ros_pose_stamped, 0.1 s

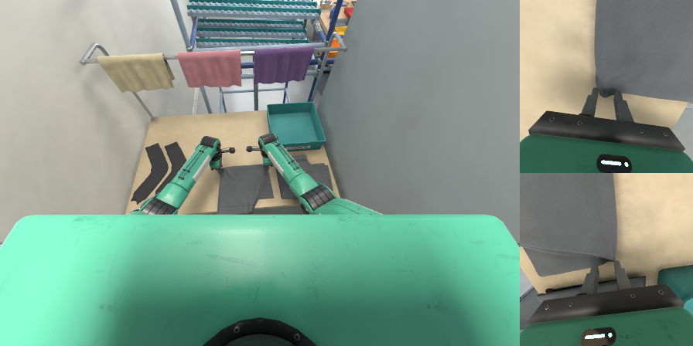R 614 -38 55, -2 0 -100, 100 8 -2, 30. L 595 223 53, -3 -1 -100, -100 -3 3, 30. Base. Head 0 62. Camera 122 2 900, 47 0 -89, 0 -100 0
right_pose: {position: {x: 0.6136, y: -0.0376, z: 0.0545}, orientation: {x: -0.678, y: -0.735, z: 0.010, w: 0.007}}
right_gripper: {position: 0.0296}
left_pose: {position: {x: 0.5955, y: 0.2229, z: 0.0531}, orientation: {x: 0.716, y: -0.698, z: -0.009, w: 0.016}}
left_gripper: {position: 0.0302}
base: {forward: 0.0000, left: 0.0000, turn_left: 0.000}
head: {pan: -0.001, tilt: 1.082}

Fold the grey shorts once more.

right_pose: {position: {x: 0.6119, y: -0.0500, z: 0.0726}, orientation: {x: -0.678, y: -0.735, z: -0.004, w: -0.009}}
left_pose: {position: {x: 0.5950, y: 0.2253, z: 0.0711}, orientation: {x: 0.722, y: -0.692, z: -0.005, w: 0.007}}
base: {forward: -0.0001, left: -0.0001, turn_left: 0.000}
head: {pan: -0.002, tilt: 1.082}
